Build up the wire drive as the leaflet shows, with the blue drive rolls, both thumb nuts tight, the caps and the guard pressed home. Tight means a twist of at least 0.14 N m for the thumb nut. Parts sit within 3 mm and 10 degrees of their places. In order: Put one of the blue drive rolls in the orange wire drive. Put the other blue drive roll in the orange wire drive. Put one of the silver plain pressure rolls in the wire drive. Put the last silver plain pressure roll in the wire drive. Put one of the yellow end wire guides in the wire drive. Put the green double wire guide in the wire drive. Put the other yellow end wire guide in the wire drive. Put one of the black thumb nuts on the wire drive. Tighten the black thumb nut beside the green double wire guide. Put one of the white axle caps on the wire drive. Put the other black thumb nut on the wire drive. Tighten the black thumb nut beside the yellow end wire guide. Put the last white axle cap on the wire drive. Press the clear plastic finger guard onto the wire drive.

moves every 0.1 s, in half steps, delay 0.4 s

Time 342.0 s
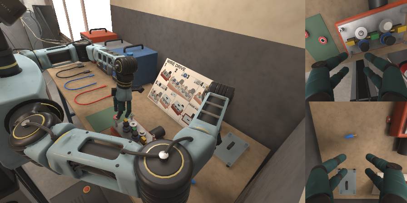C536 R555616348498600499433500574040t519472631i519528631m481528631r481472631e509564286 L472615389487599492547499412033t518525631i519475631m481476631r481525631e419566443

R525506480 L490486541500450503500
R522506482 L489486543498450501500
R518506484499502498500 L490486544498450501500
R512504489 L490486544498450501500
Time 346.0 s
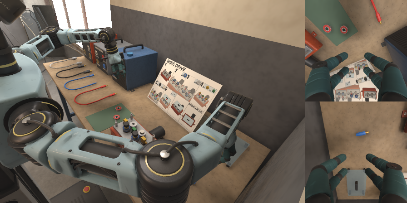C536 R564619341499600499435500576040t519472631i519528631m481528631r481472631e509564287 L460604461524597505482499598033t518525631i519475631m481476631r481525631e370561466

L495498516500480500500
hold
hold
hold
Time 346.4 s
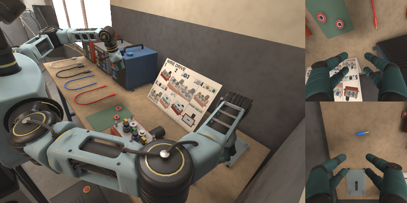C536 R564619341499600499435500576040t519472631i519528631m481528631r481472631e509564287 L459603466524597510461500592033t518525631i519475631m481476631r481525631e370561466

hold
hold
L497500500 B506500500
B515500500
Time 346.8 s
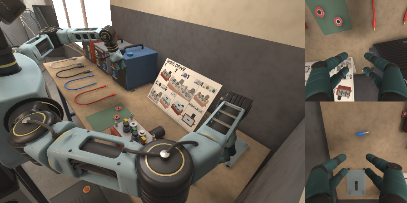C536 R564619341499600499435500576040t519472631i519528631m481528631r481472631e509564287 L459603468523597512453500588033t518525631i519475631m481476631r481525631e370561466

B526500500
B535500501
B542500501
B547500501
B550500500
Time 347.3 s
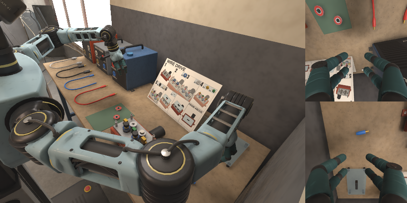C536 R567618343499600499435500576040t519472631i519528631m481528631r481472631e514564291 L462603471523596512453500588033t518525631i519475631m481476631r481525631e375561470

B549500500
B546500501
B542500501
B535500500
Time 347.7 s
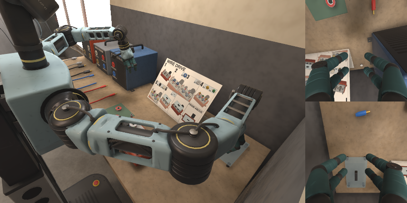C536 R582619357499600499434500575040t519472631i519528631m481528631r481472631e529564304 L477604484523597512453500588033t518525631i519475631m481476631r481525631e390561483

B526500500
B515500500
hold
hold
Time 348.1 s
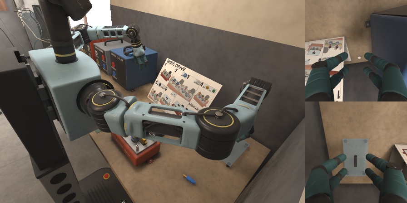C536 R595619368499600499434500575040t519472631i519528631m481528631r481472631e540564314 L490604496523597512453500588033t518525631i519475631m481476631r481525631e401561493

hold
hold
hold
hold
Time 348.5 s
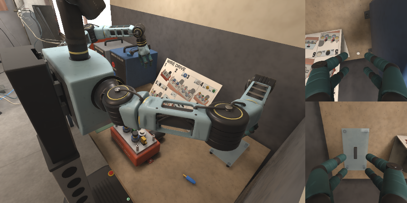C536 R601619373499600499434500575040t519472631i519528631m481528631r481472631e546564318 L495604501523597512453500588033t518525631i519475631m481476631r481525631e406561498

hold
hold
hold
Le499474496
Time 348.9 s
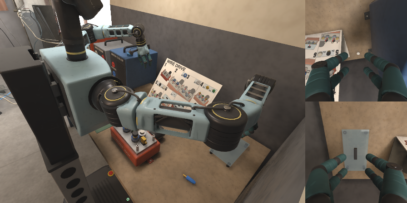C536 R601619373499600499434500575040t519472631i519528631m481528631r481472631e546564319 L495604501523597512453500588033t518525631i519475631m481476631r481525631e406561498

Le499450491
Le498432487
Le499428481
Le502426476
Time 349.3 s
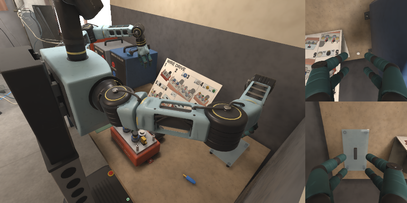C536 R600619373499600499434500575040t519472631i519528631m481528631r481472631e546564319 L495603500523597512453500588033t518525631i519475631m481476631r481525631e406560498

L497498500e506424471
Le509422469
L497498502e511430467
hold
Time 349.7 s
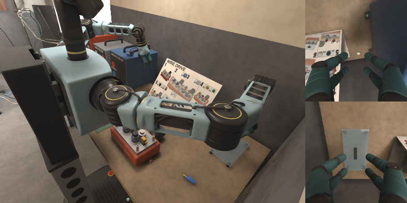C536 R601619373499600499434500575040t519472631i519528631m481528631r481472631e546564319 L495604500523597512453500588033t518525631i519475631m481476631r481525631e406549495

hold
hold
hold
hold
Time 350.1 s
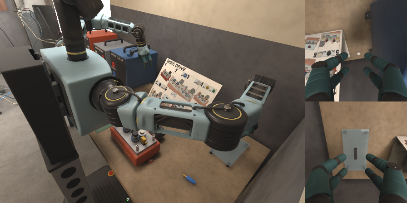C536 R601619373499600499434500575040t519472631i519528631m481528631r481472631e546564319 L495604500523597512453500588034t518525631i519475631m481476631r481525631e407538490

Lt500499500r500499500
L501504502t500497499i500503499m500503499r500496499
L505510506500498500500t500493498i500510497m500510497r500489497
L512518513500494500500t500497499i500504499m500504499r500496499e520522510
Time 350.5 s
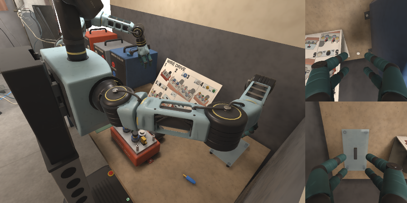C536 R601619373499600499434500575040t519472631i519528631m481528631r481472631e546564319 L495604500523597512453500588033t518525631i519475631m481476631r481525631e407537490

L518526519500492500500t500494499i500509498m500509498r500491498e525532514
L524530522500490500500t500503501i500496502m500495502r500505502e529538516
L526534523502490499500m500495502
L526536523502490499500
L526536523502490499500
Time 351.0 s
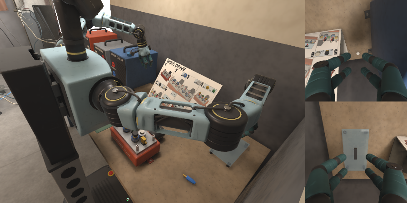C536 R601619373499600499434500575040t519472631i519528631m481528631r481472631e546564319 L497606502522597513451500587022t518520630i519481629m481482629r481518629e409540491

L526536523502490499500
L528538524502490499500
L526538526500492497500
L526538526500492497500
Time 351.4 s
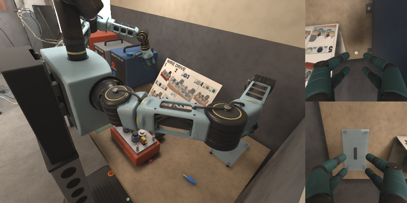C536 R601619373499600499434500575040t519472631i519528631m481528631r481472631e546564319 L502612506521597514446500584029t518523631i519478631m481478631r481522631e415544492

L523538525
L522538524
L522538521
L523540518502502499500
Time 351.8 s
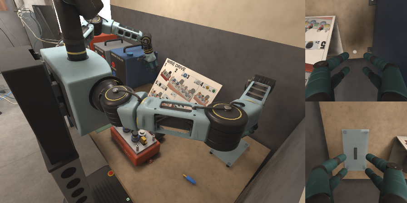C536 R601619373499600499434500575040t519472631i519528631m481528631r481472631e546564319 L506617510521597515442500582029t518523631i519477631m481477631r481523631e419546492

L523542518
L523542518500504500500
L522542516
L522540516502504499500
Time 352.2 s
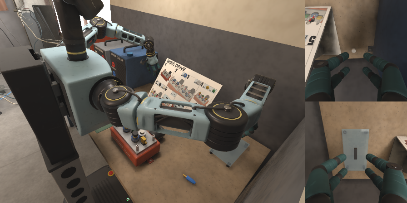C536 R601619373499600499434500575040t519472631i519528631m481528631r481472631e546564318 L511625514521597515441500581029t518523631i519477631m481477631r481523631e426551492

L519536513
L515530511502504499500
L510522507
L506518505
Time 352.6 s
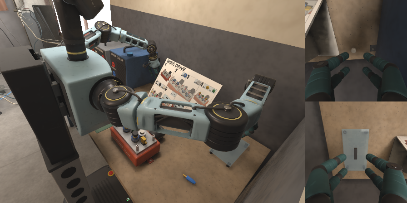C536 R601619373499600499434500575040t519472631i519528631m481528631r481472631e546564318 L515632517521597515443500582029t518523631i519477631m481477631r481523631e431556491

hold
hold
hold
hold
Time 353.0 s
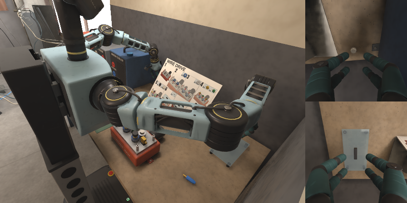C536 R601619373499600499434500575040t519472631i519528631m481528631r481472631e546564318 L518636518521597515444500583029t518523631i519477631m481477631r481523631e435560490

L500502500
L503506500500502500500
L507512503
L509518506500504500500
L512522506500506500500
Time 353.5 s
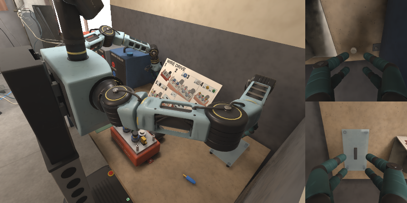C536 R601619373499600499434500575040t519472631i519528631m481528631r481472631e546564318 L518637519521596515444500583029t518523631i519477631m481477631r481523631e435561490

L514524505
L514524505502506499500
L514526505502506499500
L514526505502506499500
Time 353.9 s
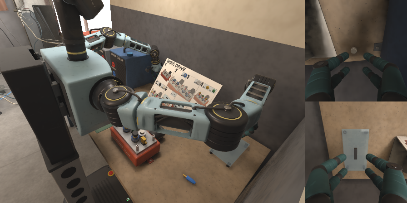C536 R601619373499600499434500575040t519472631i519528631m481528631r481472631e546564318 L519639519521597514445500584029t518523631i519477631m481477631r481523631e437562490

L514524505499506498500
L512526503
L511524505500504500500
L511526505
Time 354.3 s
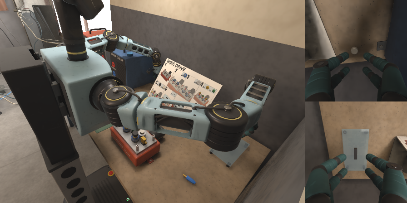C536 R601619373499600499434500575040t519472631i519528631m481528631r481472631e546564318 L523644520522597514449499586029t518523631i519477631m481477631r481523631e441567487

L510524503502502499500
L508522501
L506520501
L501514502
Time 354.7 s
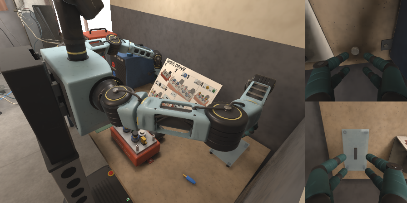C536 R601619373499600499434500575040t519472631i519528631m481528631r481472631e546564318 L525647521522597513450500587029t518523631i519477631m481477631r481523631e444571486

L498510501
hold
hold
L496500498
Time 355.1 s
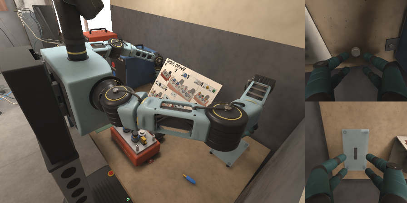C536 R601619373499600499434500575040t519472631i519528631m481528631r481472631e546564318 L527652522523597513451500587029t518523631i519477631m481477631r481523631e448576482

hold
hold
hold
hold
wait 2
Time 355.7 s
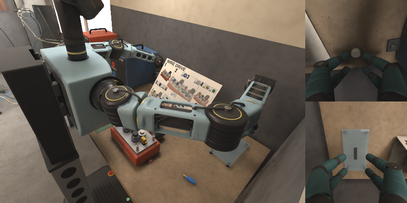C536 R601619373499600499434500575040t519472631i519528631m481528631r481472631e546564318 L527653522523596513451500587029t518523631i519477631m481477631r481523631e448577482

hold
L492498496
L491498494
L491498494
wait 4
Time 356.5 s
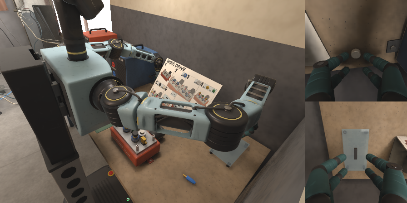C536 R601619373499600499434500575040t519472631i519528631m481528631r481472631e546564318 L526652521523596513451500587029t518523631i519477631m481477631r481523631e447576483

hold
L498500501
hold
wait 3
Lt500496500i500505500m500504500r500495500
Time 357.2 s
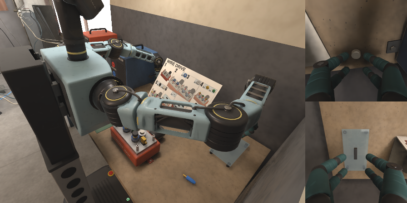C536 R601619373499600499434500575040t519472631i519528631m481528631r481472631e546564318 L526653521523596513451500587029t518523631i519477631m481477631r481523631e447576483

hold
Lt500496500i500505500m500505500r500495500
Lt500496500i500505500m500504500r500495500
Lt500496500i500505500m500504500r500495500
Lt500496500i500505500m500504500r500495500
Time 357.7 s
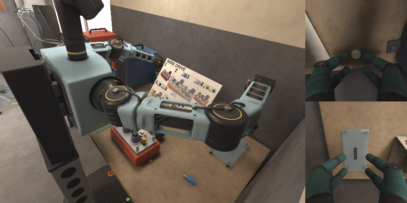C536 R601619373499600499434500575040t519472631i519528631m481528631r481472631e546564318 L527653521523596513451500587024t518520631i519480631m481480631r481520631e447576483

Lt500501500i500500499m500504500r500495500
L494498499i500499500m500504500r500495500
Lm500504500r500495500
Lm500504500r500495500
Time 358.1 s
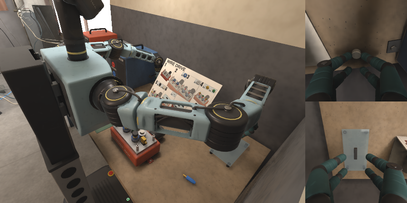C536 R601619373499600499434500575040t519472631i519528631m481528631r481472631e546564318 L527653521523596513451500587016t518517631i519484631m481484631r481515631e447576483

Lm500504500r500495500
Li500502500m500501500r500499500
Lt500496499i500508498m500505498r500494497
Lt500496500i500505500m500504500r500497500
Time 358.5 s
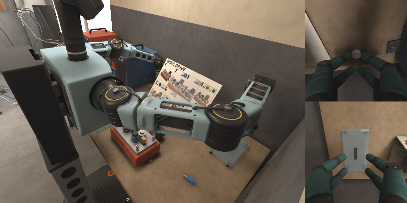C536 R601619373499600499434500575040t519472631i519528631m481528631r481472631e546564318 L526653521523596513451500587018t518518631i519483631m481489631r481509631e447576483

Lt500501500i500501500
Li500499500m500503501
Lt500498500i500504499m500502499r500497499
Lt500493498i500510496m500507496r500492495
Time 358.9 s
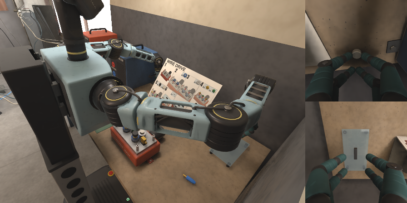C536 R601619373499600499434500575040t519472631i519528631m481528631r481472631e546564318 L526652521523596513451500587015t518517631i519486631m481492631r481506631e447576483

hold
L496498498i500509497m500508496r500492496
hold
L497498500
Li500506498
L497500500t500497499i500505498m500508496r500491496
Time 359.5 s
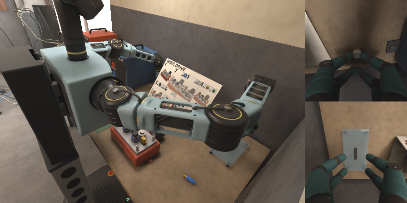C536 R601619373499600499434500575040t519472631i519528631m481528631r481472631e546564318 L526652521523596513451500587011t518516630i519488630m481493631r481505630e447576483

Li500506498m500510496r500490496
Lt500496499i500507497m500511495r500489495
Lt500495499i500508497m500512495r500488494
Lt500494498i500509496m500513494r500487493
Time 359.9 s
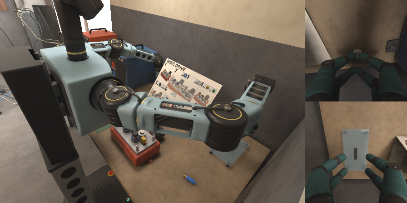C536 R601619373499600499434500575040t519472631i519528631m481528631r481472631e546564319 L527652521523596513451500587004t518513629i519493629m481493630r481505631e447576483

hold
hold
Lr500487493
L496498498
L496496498
L496492498
L493490497
L493488497
L492488496
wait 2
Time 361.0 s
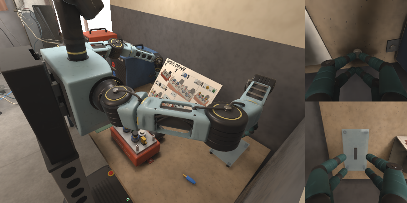C536 R601619373499600499434500575040t519472631i519528631m481528631r481472631e546564318 L527651521523596513451500587004t518513630i519493629m481493631r481504630e447575483

L496496498
hold
hold
hold
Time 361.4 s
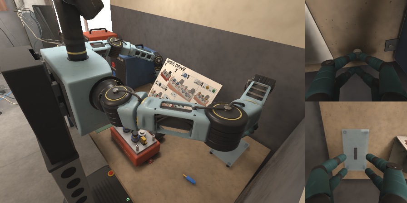C536 R601619373499600499434500575040t519472631i519528631m481528631r481472631e546564318 L526650521523596513451500587004t518513630i519493629m481493631r481504630e446574484

L493492500
L490484500
L483472500
L478462496500496500500
L471456494500494500500
L467454492500490500500
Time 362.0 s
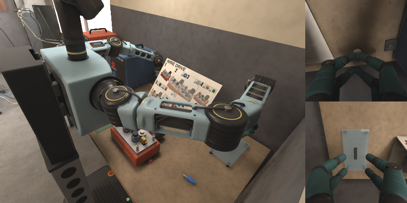C536 R601619373499600499434500575040t519472631i519528631m481528631r481472631e546564318 L526650521523596513451500587004t518513630i519493629m481493631r481504630e446573484

L466456490498490501500
L468456486498490501500
L468456483498492501500
L468456483498492501500
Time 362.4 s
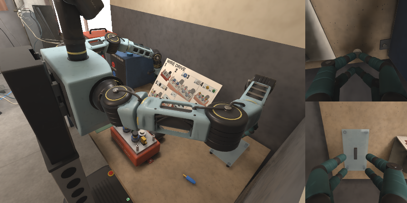C536 R601619373499600499434500575040t519472631i519528631m481528631r481472631e546564318 L523645520523596514450499586004t518512630i519493629m481493631r481504630e442568487

L471454484500494500500e473462507
L471456484500494500500
L473456483
L473458483498496501500
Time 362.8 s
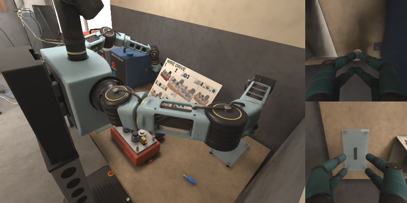C536 R601619373499600499434500575040t519472631i519528631m481528631r481472631e546564318 L518637518522596515445499583003t518512629i519493629m481493631r481504630e434560491

L473456480498496501500
L472456478
L472458478
L471458477
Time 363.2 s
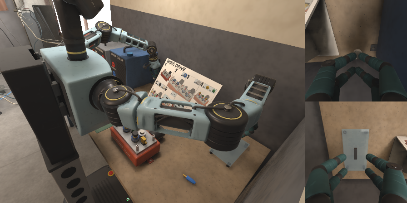C536 R601619373499600499434500575040t519472631i519528631m481528631r481472631e546564318 L514630516521596516442499582003t518512629i519493629m481493631r481504630e429554492

L468462476
L467464475
L466466473498502501500
L467466472498504501500
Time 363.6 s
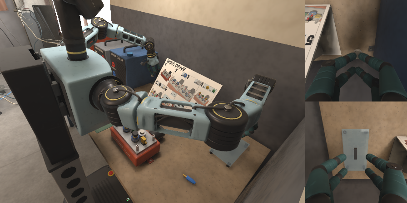C536 R601619373499600499434500575040t519472631i519528631m481528631r481472631e546564319 L510623512521596516441499581003t518512629i519493629m481493631r481504630e424549492

L466468470
L463470470498504501500
L463468470498506501500e465498503
L466468470
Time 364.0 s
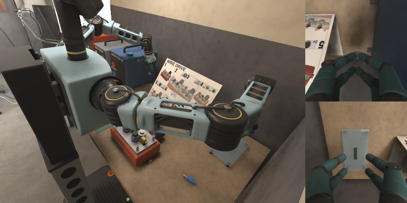C536 R601619373499600499434500575040t519472631i519528631m481528631r481472631e546564319 L505618509521596516441499581003t518512629i519493629m481493631r481504630e419547493

L468468469498506501500
L468472466498506504500
L472478461498508504500
L477486455498508504500
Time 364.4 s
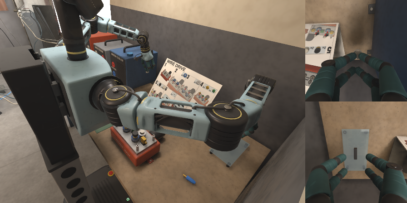C536 R601619373499600499434500575040t519472631i519528631m481528631r481472631e546564319 L500612503521597515443500582003t518512629i519493629m481493631r481504630e411544493

L484492450497510502500
L487498445497510502500
L487500445498510504500
L487502445498510504500
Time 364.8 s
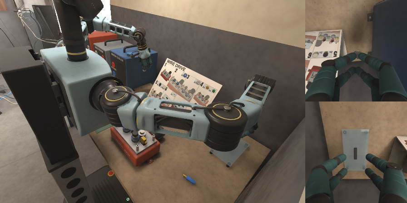C536 R601619373499600499434500575040t519472631i519528631m481528631r481472631e546565319 L495608499520597514446499584003t518512629i519493629m481493631r481504630e408544493

L487502445498510504500
L486502446497510502500
L487502448498510501500
L488502449498510501500
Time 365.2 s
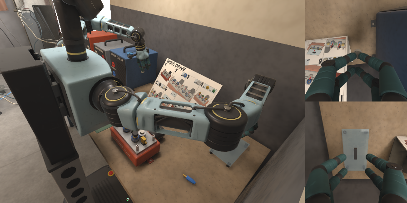C536 R601619373499600499434500575040t519472631i519528631m481528631r481472631e546565319 L493607490520597512450500587003t518512629i519493629m481493631r481504630e407543493

L489504454500510503500
L490504463498508504500
L492502471
L493502480498504501500
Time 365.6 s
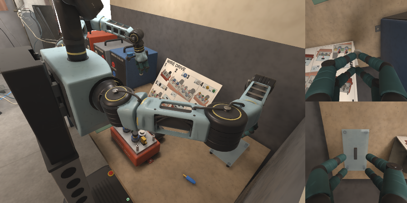C536 R601619373499600499434500575040t519472631i519528631m481528631r481472631e546565319 L492608480519598510456499590003t518512629i519493629m481493631r481504630e407542492

L495500486
hold
hold
L497500500
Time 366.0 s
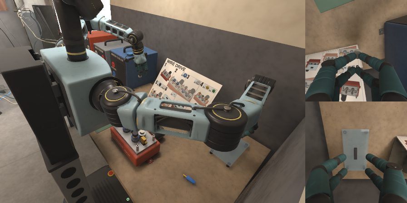C536 R601619373499600499434500575040t519472631i519528631m481528631r481472631e546565319 L490608475518598509460499591003t518512629i519493629m481493631r481504630e408541492

hold
hold
hold
hold
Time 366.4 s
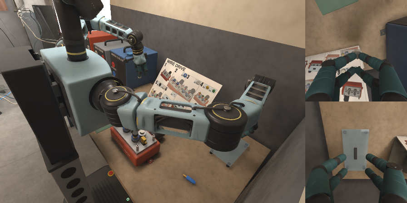C536 R601619373499600499434500575040t519472631i519528631m481528631r481472631e546565319 L490609473518598508460499592003t518512629i519493629m481493631r481504630e408541492

L498500501
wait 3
R497504500t500505500i500495500m500495500r500505500
R497508502
R500516503t500502499i500496499m500496499r500505499
R504522505t500510497i500484495m500485496r500516495
R506530505t500504499i500494498m500494498r500507498
